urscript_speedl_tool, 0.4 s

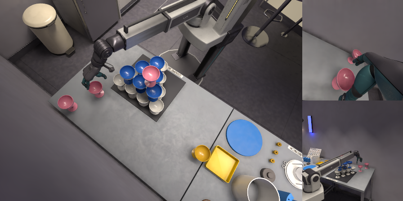R -275 809 402, 1 100 0, -83 1 -56, 93, tips 15 -10 122, 24 104 119, 6 105 123, -8 32 78, -18 32 70. Base. Camera 981, 5 94 34, 100 -5 0

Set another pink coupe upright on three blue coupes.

speedl(in_tool([-0.034, 0.044, 0.096, 0.00, -0.01, 0.03]), a=5)
rq_move(0)
set_thumb([0.000, 0.000, 0.000])
set_index([0.000, 0.000, 0.000])
set_middle([0.000, 0.000, 0.000])
set_ring([0.000, 0.000, 0.000])
set_little([0.000, 0.000, 0.000])
set_base([0.000, 0.000, 0.000])
